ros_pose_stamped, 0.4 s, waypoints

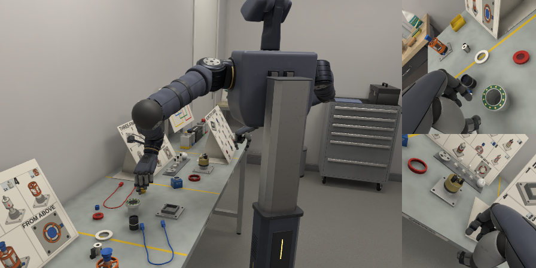R 432 -66 125, 1 0 -100, 53 85 0, 16, tips 15 25 124, 15 69 126, 7 43 74, -10 40 66, -21 39 60. L 66 481 104, -1 -2 -100, 87 -50 0, 16, tips 15 -25 124, 15 -69 125, 7 -43 74, -10 -41 66, -22 -39 59. Base. Camera -1066 547 632, 93 -24 -26, -24 -97 2
right_pose: {position: {x: 0.4316, y: -0.0661, z: 0.1248}, orientation: {x: 0.274, y: 0.962, z: 0.002, w: 0.003}}
right_gripper: {position: 0.0161}
right_thumb: {thumb_x: 0.0148, thumb_y: 0.0249, thumb_z: 0.1243}
right_index: {index_x: 0.0153, index_y: 0.0686, index_z: 0.1257}
right_middle: {middle_x: 0.0066, middle_y: 0.0435, middle_z: 0.0740}
right_ring: {ring_x: -0.0098, ring_y: 0.0403, ring_z: 0.0661}
right_little: {little_x: -0.0215, little_y: 0.0392, little_z: 0.0597}
left_pose: {position: {x: 0.0660, y: 0.4814, z: 0.1044}, orientation: {x: 0.865, y: 0.502, z: -0.009, w: 0.005}}
left_gripper: {position: 0.0160}
left_thumb: {thumb_x: 0.0150, thumb_y: -0.0251, thumb_z: 0.1241}
left_index: {index_x: 0.0152, index_y: -0.0688, index_z: 0.1251}
left_middle: {middle_x: 0.0065, middle_y: -0.0434, middle_z: 0.0738}
left_ring: {ring_x: -0.0096, ring_y: -0.0405, ring_z: 0.0662}
left_little: {little_x: -0.0216, little_y: -0.0386, little_z: 0.0592}
base: {forward: 0.0000, left: 0.0000, turn_left: 0.000}

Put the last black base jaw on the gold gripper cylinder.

right_pose: {position: {x: 0.4316, y: -0.0665, z: 0.1247}, orientation: {x: 0.274, y: 0.962, z: 0.002, w: 0.003}}
right_thumb: {thumb_x: 0.0150, thumb_y: 0.0255, thumb_z: 0.1246}
right_index: {index_x: 0.0151, index_y: 0.0680, index_z: 0.1252}
right_middle: {middle_x: 0.0066, middle_y: 0.0436, middle_z: 0.0742}
right_ring: {ring_x: -0.0098, ring_y: 0.0401, ring_z: 0.0660}
right_little: {little_x: -0.0210, little_y: 0.0392, little_z: 0.0591}
left_pose: {position: {x: -0.0321, y: 0.5496, z: 0.1043}, orientation: {x: 0.722, y: 0.691, z: -0.005, w: -0.001}}
left_gripper: {position: 0.0159}
left_thumb: {thumb_x: 0.0157, thumb_y: -0.0254, thumb_z: 0.1241}
left_index: {index_x: 0.0150, index_y: -0.0684, index_z: 0.1250}
left_middle: {middle_x: 0.0065, middle_y: -0.0436, middle_z: 0.0741}
left_ring: {ring_x: -0.0097, ring_y: -0.0406, ring_z: 0.0664}
left_little: {little_x: -0.0214, little_y: -0.0387, little_z: 0.0588}
